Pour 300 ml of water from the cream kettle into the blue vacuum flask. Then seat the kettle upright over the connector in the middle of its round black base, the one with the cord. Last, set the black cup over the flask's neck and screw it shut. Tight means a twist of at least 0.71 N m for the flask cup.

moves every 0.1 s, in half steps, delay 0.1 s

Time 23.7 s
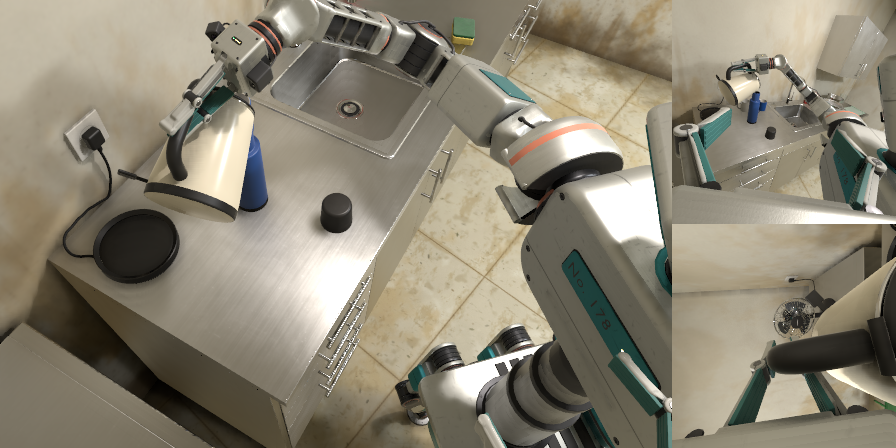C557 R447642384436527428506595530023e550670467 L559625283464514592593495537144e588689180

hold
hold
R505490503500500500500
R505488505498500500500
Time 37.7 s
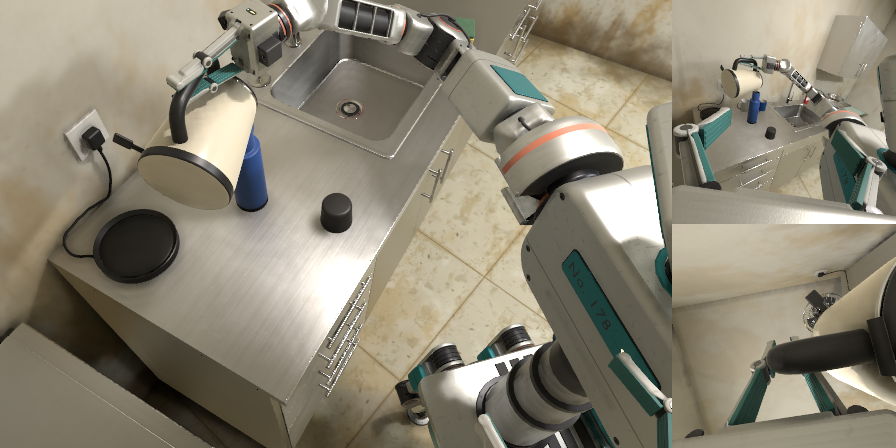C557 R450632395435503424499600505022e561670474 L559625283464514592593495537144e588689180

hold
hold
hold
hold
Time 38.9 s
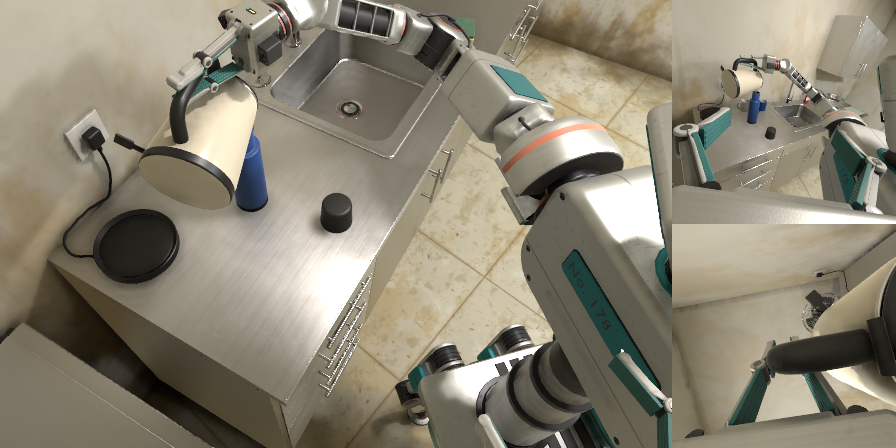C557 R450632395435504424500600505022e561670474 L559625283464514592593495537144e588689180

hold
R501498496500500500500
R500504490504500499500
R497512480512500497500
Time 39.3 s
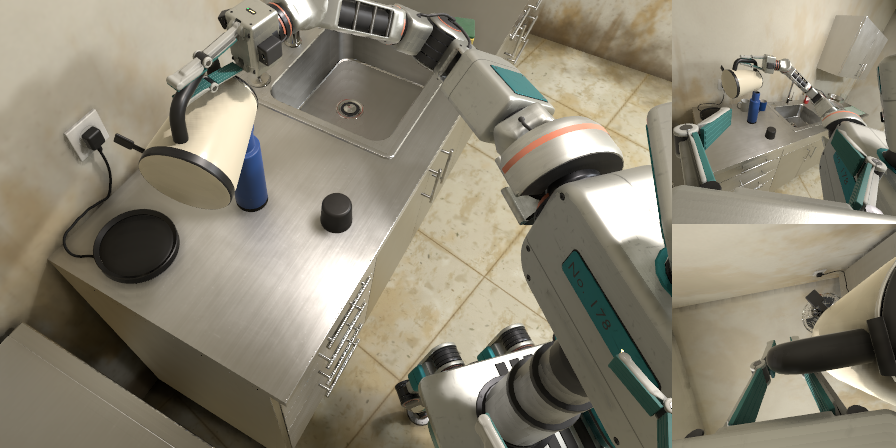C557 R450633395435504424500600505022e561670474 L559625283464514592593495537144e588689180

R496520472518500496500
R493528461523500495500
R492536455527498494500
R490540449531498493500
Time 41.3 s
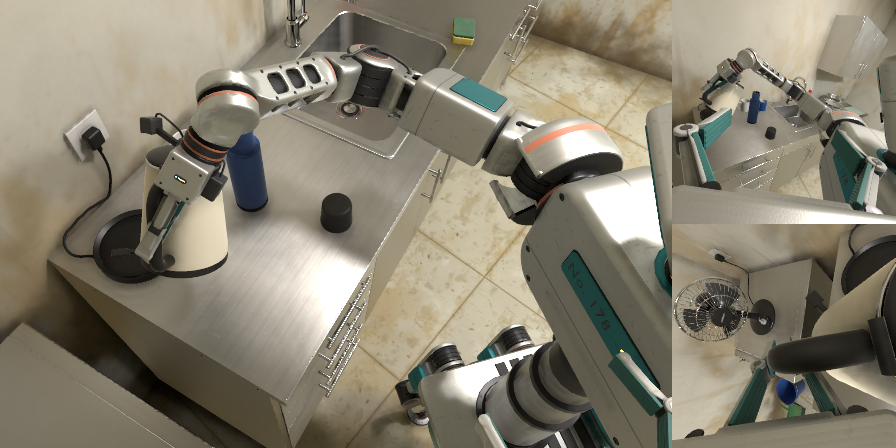C557 R434675350448575458508553585023e520660434 L559625283464514592593495537144e587689180

R446564469535476502500
R443564493535476502500
R443564511535476502500
R444562533535478502500
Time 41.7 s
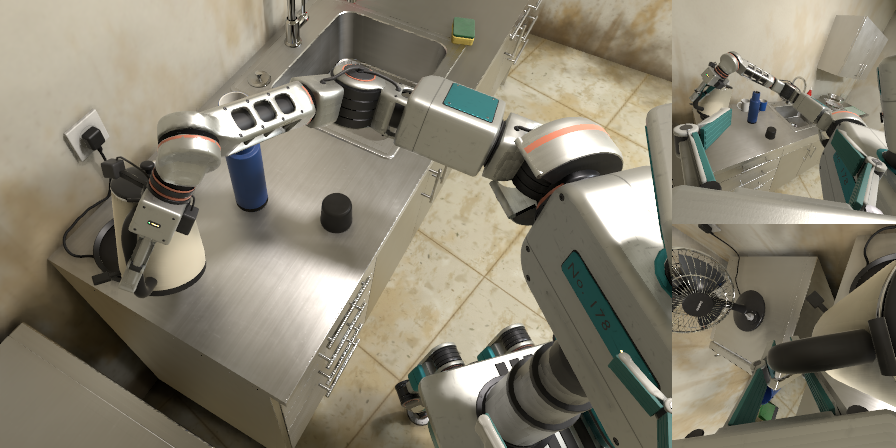C557 R424687343454581465495537593023e514660420 L559625283464514592593495537144e587689180

R445562547535478502500
R446558562533480503500
R450556569531480503500
R457554565529484502500
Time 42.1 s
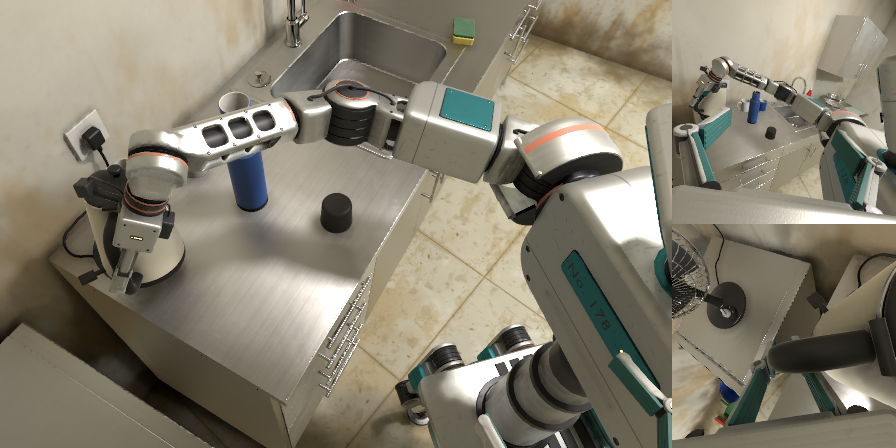C557 R414699350458586472481521596023e512661411 L559625283464514592593495537144e587689180

R468552557525486502500
R478548540521492501500
R486540528515494503500
R493528514
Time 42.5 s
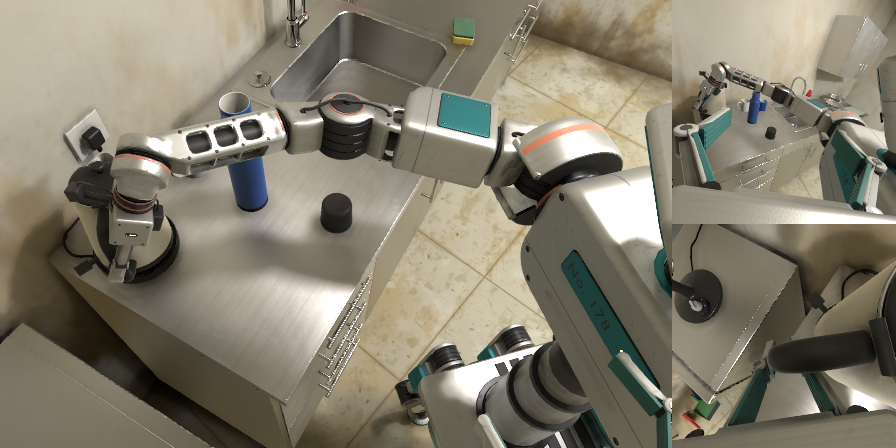C557 R407710360460589478472511596023e511663406 L559625283464514592593495537144e588689180

R499516506
R502504502
hold
R502492502511500504500
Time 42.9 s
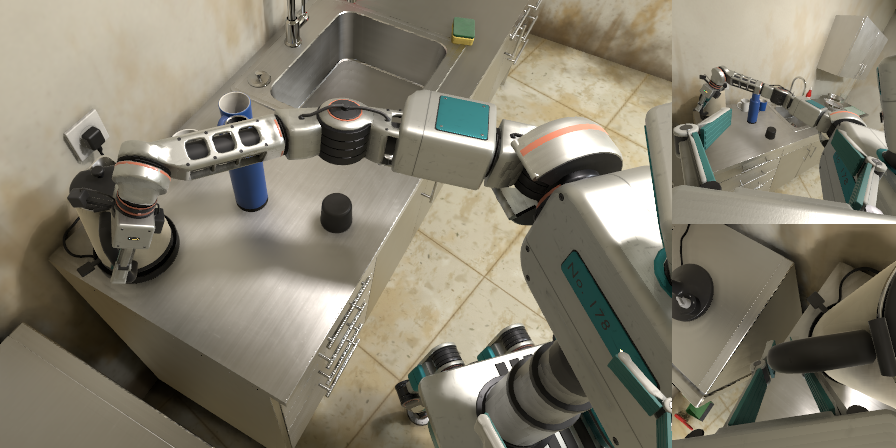C557 R406715361460589479471510595023e510666405 L559625283464514592593495537144e587689180

R502492502513500503500
R502492500513500503500
R502492500
R502492500511500502500
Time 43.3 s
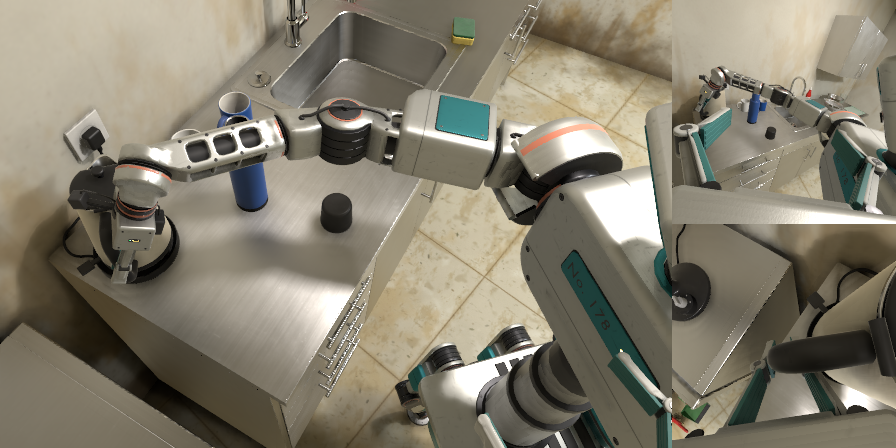C557 R406715362460590481471507596023e510665405 L559625283464514592593495537144e587689180

hold
hold
hold
R500496502509498504500
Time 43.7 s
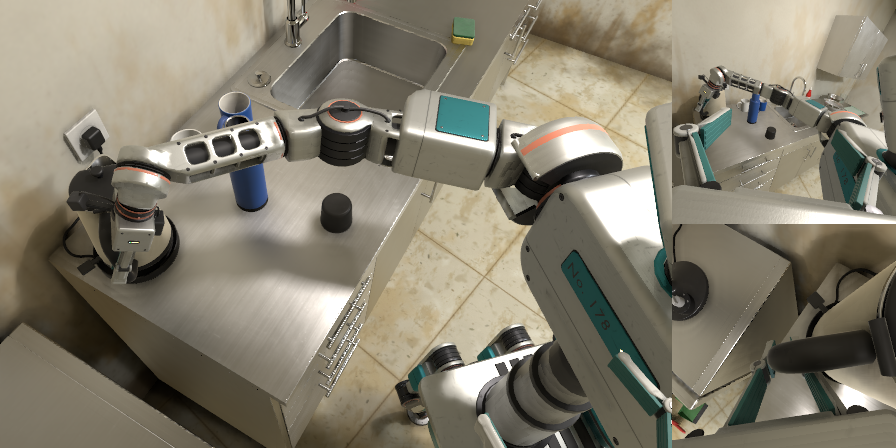C557 R406715361460590483472506596023e510665404 L559625283464514592593495537144e587689180

R498500502512498506500
R498504502512496508500
R500504500
R502504500
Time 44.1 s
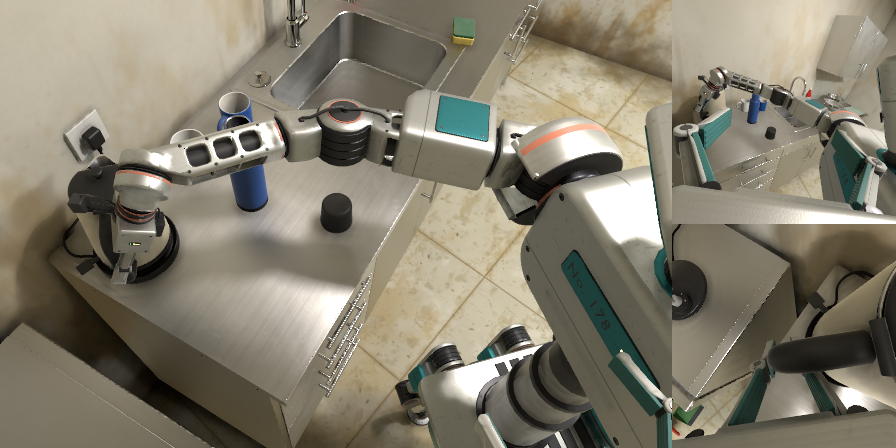C557 R405716362458589484470503595023e510666405 L559625283464514592593495537144e587689180

R502506500
R502506502
R502508502
R502506502
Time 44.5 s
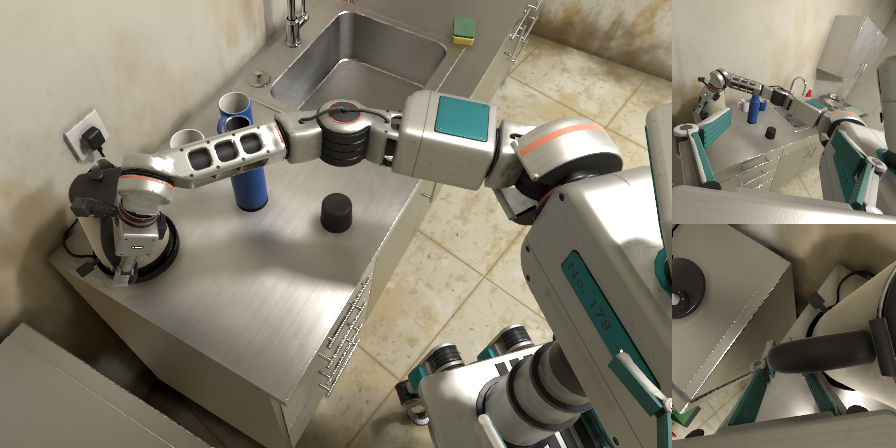C557 R405718361458589484470503595023e510667406 L559625283464514592593495537144e587689180

R502506502
R502510502
R500514502
R500494502507500503500
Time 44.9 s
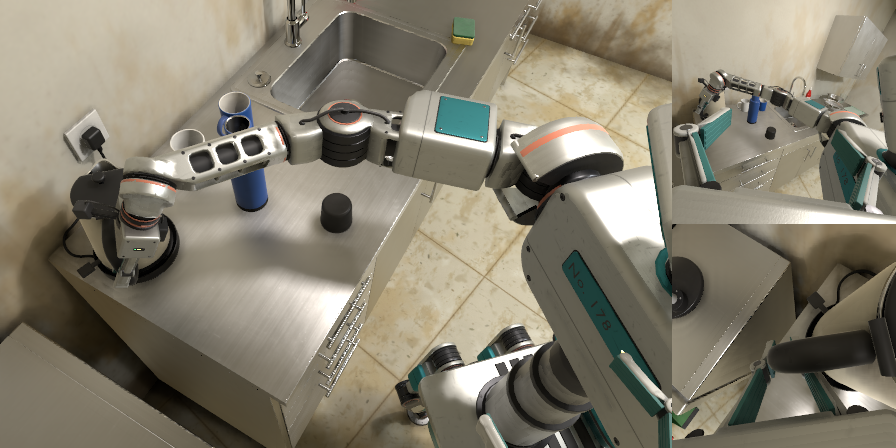C557 R405719361457589484470502595023e510668406 L560625283464514592593495537144e587689180

hold
hold
hold
hold
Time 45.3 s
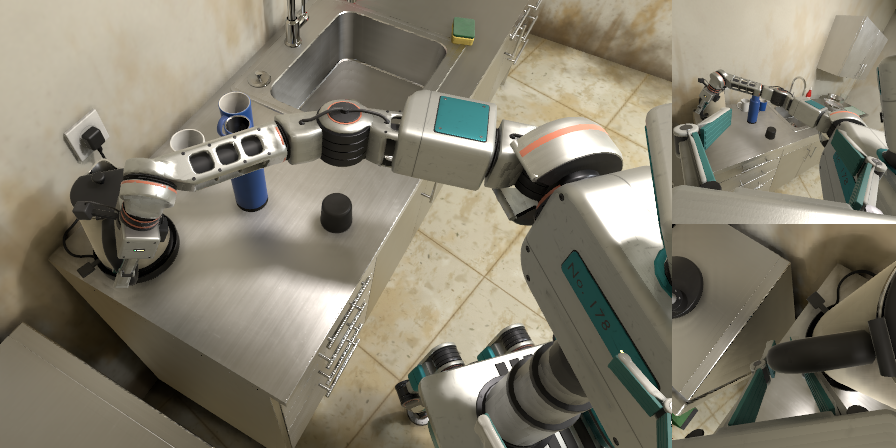C557 R405719362457589485470502595023e511667406 L559625283464514592593495537144e587689180

hold
R500500500498500498523
hold
hold
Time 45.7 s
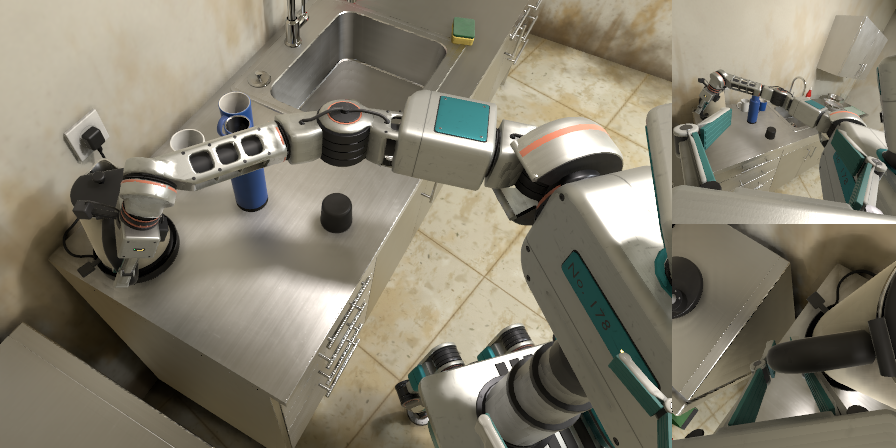C557 R405719362457589484470503595023e511668406 L559625283464514592593495537144e587689180

hold
hold
hold
hold
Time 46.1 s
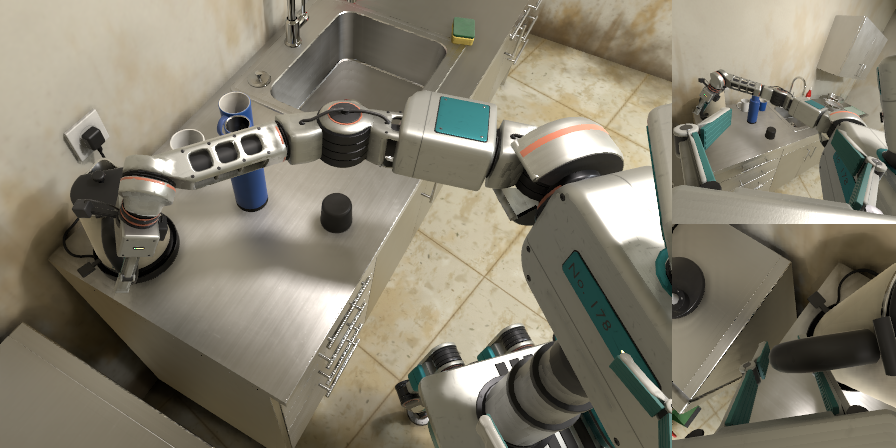C557 R405719362458589483469503595046e510668406 L560625283464514592593495537144e587689180

hold
R500498500
R502494502
R507486503
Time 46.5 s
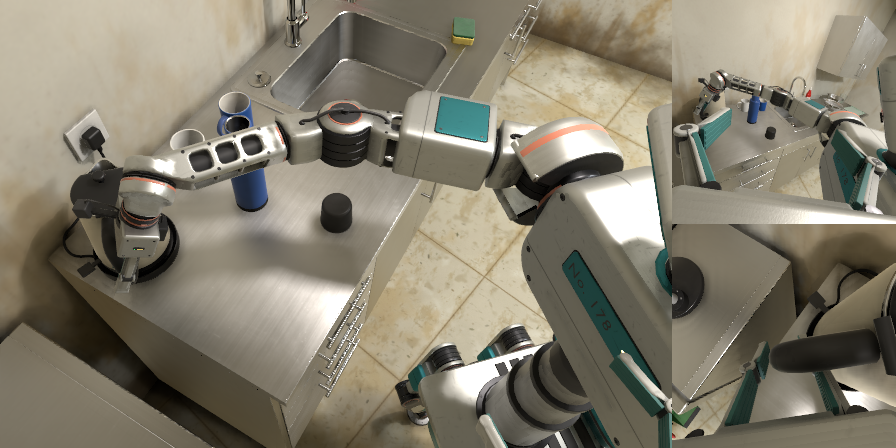C557 R405719362458589484470503595046e510668406 L560625283464514592593495537144e587689180

R513474505
R520460508
R527444510
R532432513
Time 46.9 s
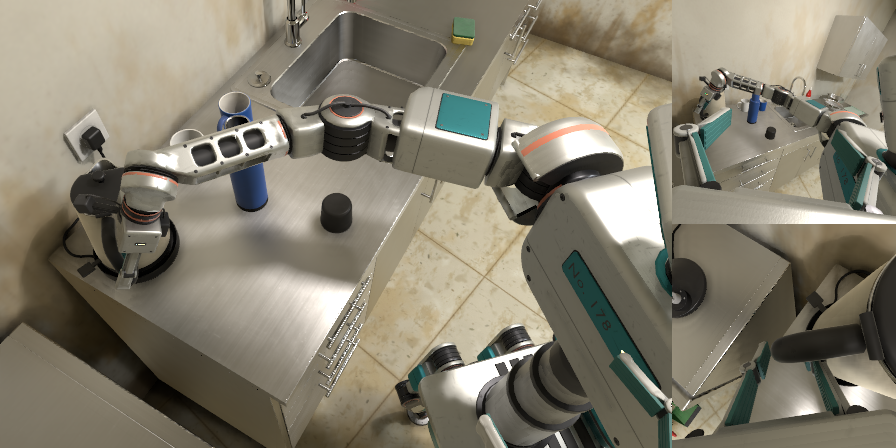C557 R407716362457589484470503595046e511666409 L560625283464514592593495537144e587689180

R536424514
R540422515
R549424516500502500500
R559428517500506500500
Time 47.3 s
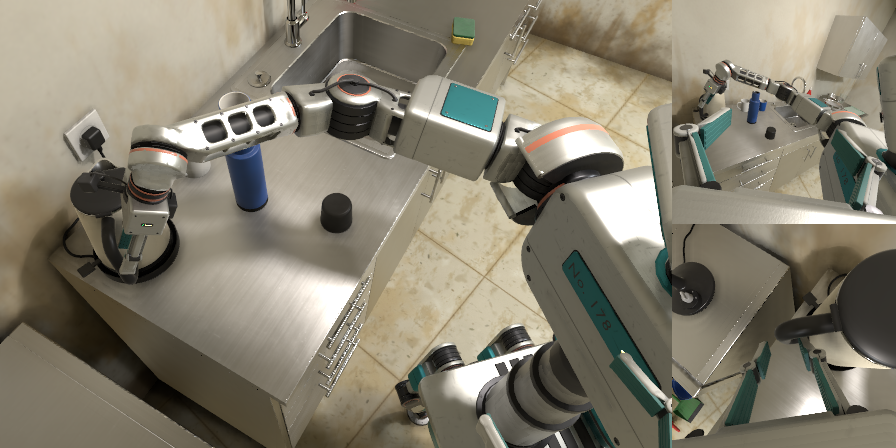C557 R413703365457589484470503595046e513660417 L560625283464514592593495537144e587689180

R579434523500510500500
R595440528502514500500
R608444533502518500500
R613446536502520500500
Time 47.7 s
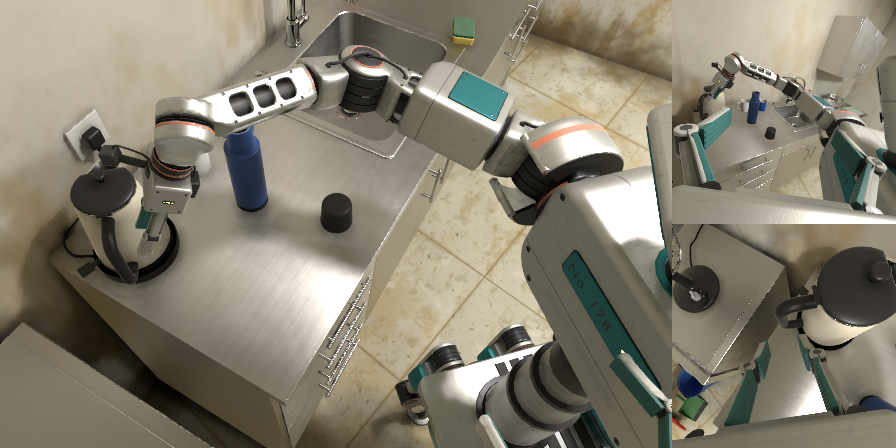C557 R426691368455588486475502597046e519654429 L560625283464514592593495537144e587689180

R612446542500522500500
R610446549500522500500
R604444560502522500500
R598444568502522500500
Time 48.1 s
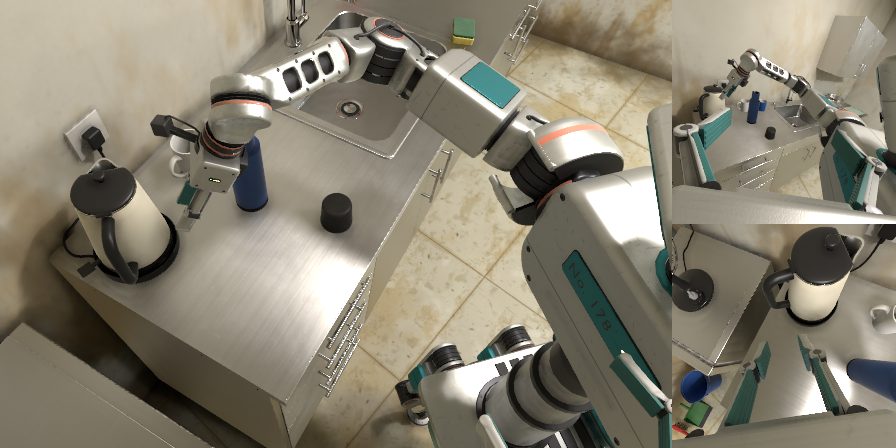C557 R445682375452588492487502599046e527650442 L560625283464514592593495537144e587689180

R592444578502524498500
R583442586502524498500
R575442594502524500500
R566444600502524500500
